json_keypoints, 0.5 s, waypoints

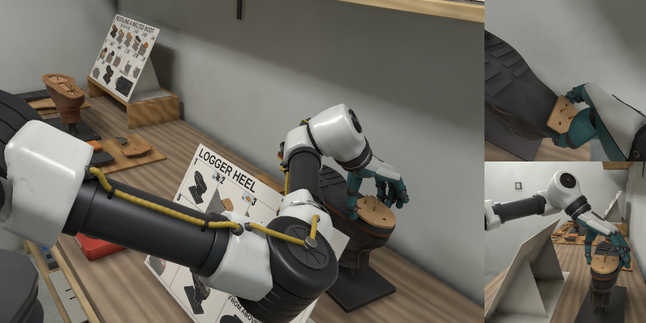R 428 -663 199, -3 -10 -99, 58 -81 7, 67, tips 14 9 124, 21 92 127, 4 90 126, -13 106 122, -28 104 102. Base. Camera -337 -443 658, 90 4 -44, 7 -100 4
{"arm": {"points": [431.5, -650.6, 318.0, 403.1, -627.4, 195.8, 453.4, -697.9, 201.6], "thumb": [13.8, 8.9, 124.2], "index": [21.3, 91.7, 126.9], "middle": [4.1, 89.8, 125.8], "ring": [-12.6, 106.4, 121.9], "little": [-27.8, 103.9, 102.5]}, "base": [0.0, 0.0, 0.000]}

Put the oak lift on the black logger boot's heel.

{"arm": {"points": [431.6, -651.0, 316.0, 404.0, -629.3, 193.9, 452.3, -697.0, 199.4], "thumb": [13.9, 9.7, 124.2], "index": [21.3, 91.3, 126.7], "middle": [4.1, 89.6, 126.8], "little": [-27.8, 104.1, 102.5]}}
